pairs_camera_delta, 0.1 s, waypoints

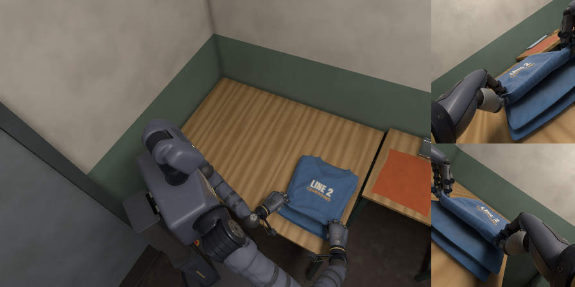R 517 367 1312, 21 -8 97, 12 -99 -11, 0, tips 25 38 124, 22 55 127, 5 47 125, -13 47 122, -27 48 109. L 343 281 1404, 63 10 77, -49 82 29, 2, tips 12 -37 124, 21 -52 126, 4 -55 129, -12 -47 121, -27 -49 109. Base. Camera 2243, -16 -54 -83

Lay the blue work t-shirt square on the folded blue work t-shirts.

R: position x=-3 y=+10 z=+2 rotation rx=-0.3 ry=+0.0 rz=+0.3 grip=+1 thumb thumb_x=-3 thumb_y=+42 thumb_z=-26 index index_x=-4 index_y=-31 index_z=-16 middle middle_x=+0 middle_y=-11 middle_z=-6 ring ring_x=+0 ring_y=+1 ring_z=+0 little little_x=+0 little_y=+1 little_z=+0 | L: position x=-3 y=+10 z=+2 rotation rx=+0.0 ry=-0.4 rz=+0.0 grip=-1 thumb thumb_x=+9 thumb_y=-44 thumb_z=-26 index index_x=-3 index_y=+27 index_z=-14 middle middle_x=+1 middle_y=+20 middle_z=-11 ring ring_x=+0 ring_y=+0 ring_z=+0 little little_x=+0 little_y=+0 little_z=+0 | base forward=+0 left=+0 turn_left=+0.0
